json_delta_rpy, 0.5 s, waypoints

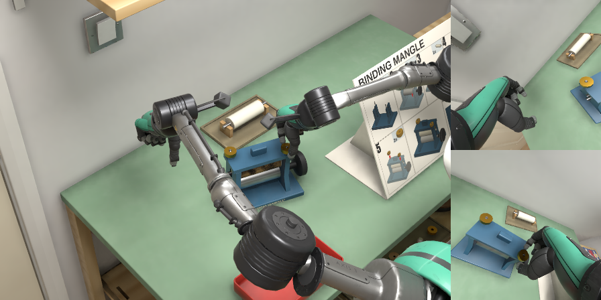R 562 40 958, 0 0 -100, 91 -42 -1, 20, tips 15 22 124, 15 72 126, 6 43 74, -10 41 66, -22 39 59. L 684 277 1012, 0 0 -100, -96 29 0, 32, tips 15 -15 124, 15 -79 125, 6 -44 74, -10 -40 66, -22 -39 60. Base. Camera -108 850 1967, 52 -49 -70, -68 -74 1

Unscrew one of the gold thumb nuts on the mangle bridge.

{"right": {"position": {"x": 0.6, "y": -0.9, "z": -0.5}, "rotation": {"roll": -0.1, "pitch": 0.0, "yaw": 0.2}, "grip": 0.14, "thumb": {"thumb_x": 0.0, "thumb_y": 4.0, "thumb_z": 0.0}, "index": {"index_x": 0.0, "index_y": -6.0, "index_z": 0.0}, "middle": {"middle_x": -0.1, "middle_y": 0.1, "middle_z": 0.2}, "ring": {"ring_x": 0.0, "ring_y": -0.3, "ring_z": -0.6}, "little": {"little_x": 0.3, "little_y": -0.1, "little_z": -0.5}}, "left": {"position": {"x": 0.0, "y": -0.3, "z": 0.1}, "thumb": {"thumb_x": 0.1, "thumb_y": -0.1, "thumb_z": 0.1}, "index": {"index_x": 0.0, "index_y": -0.1, "index_z": 0.0}, "middle": {"middle_x": -0.5, "middle_y": 0.2, "middle_z": 0.5}, "ring": {"ring_x": -0.2, "ring_y": -0.2, "ring_z": -0.4}, "little": {"little_x": 0.2, "little_y": 0.0, "little_z": 0.1}}, "base": {"forward": 0.1, "left": 0.0, "turn_left": 0.0}}
